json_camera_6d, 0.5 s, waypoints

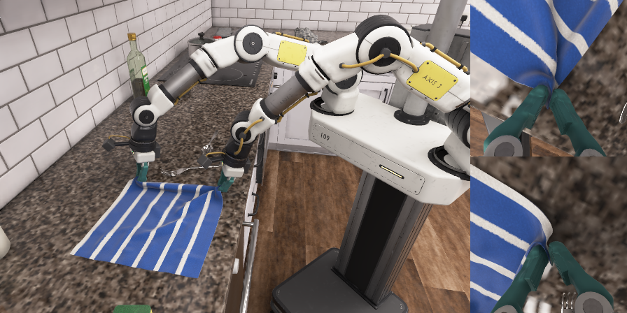R -264 55 853, -18 87 46, -50 -48 72, 2. L -32 78 820, -30 76 58, -23 -65 73, 3. Camera 557, 0 -83 -56
{"right": {"position": [-0.264, 0.055, 0.853], "rotation": [-0.844, 0.103, -0.526, -0.505, -0.483, 0.716], "gripper": 0.002}, "left": {"position": [-0.032, 0.078, 0.820], "rotation": [-0.926, -0.087, -0.367, -0.228, -0.647, 0.728], "gripper": 0.003}}

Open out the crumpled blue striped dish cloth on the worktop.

{"right": {"position": [-0.266, 0.071, 0.852], "rotation": [-0.843, 0.101, -0.528, -0.505, -0.485, 0.714], "gripper": 0.000}, "left": {"position": [-0.034, 0.094, 0.818], "rotation": [-0.927, -0.087, -0.366, -0.227, -0.648, 0.727], "gripper": 0.005}}
